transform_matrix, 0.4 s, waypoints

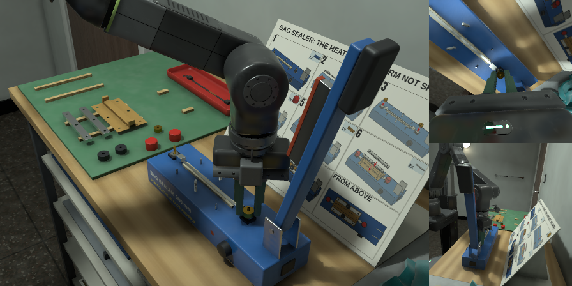R 380 541 83, 0 1 -100, 59 80 1, 17. Base. Camera 816 198 571, -70 45 -55, 53 85 1
matrix: -0.804 0.595 0.002 0.380 0.595 0.804 0.008 0.541 0.003 0.008 -1.000 0.083; gripper: 0.017
base: 0.000 0.000 0.000

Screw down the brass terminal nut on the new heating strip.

matrix: -0.111 0.994 0.000 0.380 0.994 0.111 0.003 0.541 0.003 0.000 -1.000 0.082; gripper: 0.000
